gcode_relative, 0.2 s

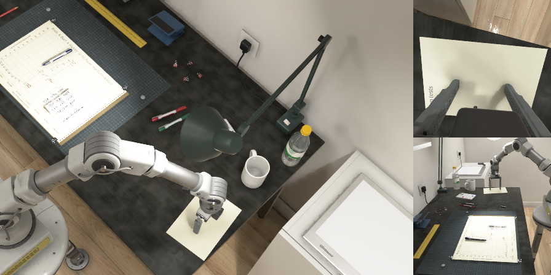R 463 -378 17, -1 0 -100, -99 -14 1, 80. Camera -82 -651 1674, 40 25 -88, 69 -71 11

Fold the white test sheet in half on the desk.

G91 G1 X1.1 Y0.3 Z-7.2 A0.0 B0.0 C0.0 S80.0
